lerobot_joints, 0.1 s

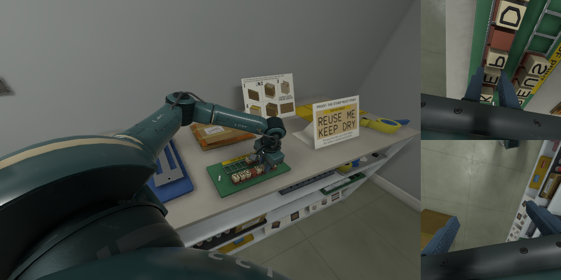R joints -4 110 28 126 -61 96 -137, 305 -328 1149, 0 0 -100, 0 100 0, 110. L joints 86 37 -99 88 -101 72 -149, 540 177 914, 17 0 -99, 39 92 6, 24. Torso joints 428. Base. Head 44 38. Camera 91 61 1369, 57 55 -61, 70 -72 0
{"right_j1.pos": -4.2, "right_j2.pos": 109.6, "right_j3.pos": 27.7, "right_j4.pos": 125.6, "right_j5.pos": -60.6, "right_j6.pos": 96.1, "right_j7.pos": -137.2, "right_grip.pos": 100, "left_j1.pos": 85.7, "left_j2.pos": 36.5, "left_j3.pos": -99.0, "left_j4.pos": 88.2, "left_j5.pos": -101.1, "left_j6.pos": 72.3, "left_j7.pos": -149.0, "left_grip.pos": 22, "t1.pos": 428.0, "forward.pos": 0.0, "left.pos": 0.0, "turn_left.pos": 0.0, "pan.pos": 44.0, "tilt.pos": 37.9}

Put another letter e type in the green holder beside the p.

{"right_j1.pos": -4.0, "right_j2.pos": 109.9, "right_j3.pos": 27.9, "right_j4.pos": 125.2, "right_j5.pos": -60.2, "right_j6.pos": 96.4, "right_j7.pos": -137.3, "right_grip.pos": 100, "left_j1.pos": 85.7, "left_j2.pos": 40.6, "left_j3.pos": -99.9, "left_j4.pos": 92.5, "left_j5.pos": -101.7, "left_j6.pos": 65.8, "left_j7.pos": -147.9, "left_grip.pos": 10, "t1.pos": 425.2, "forward.pos": 0.0, "left.pos": -0.1, "turn_left.pos": 0.0, "pan.pos": 43.9, "tilt.pos": 37.9}
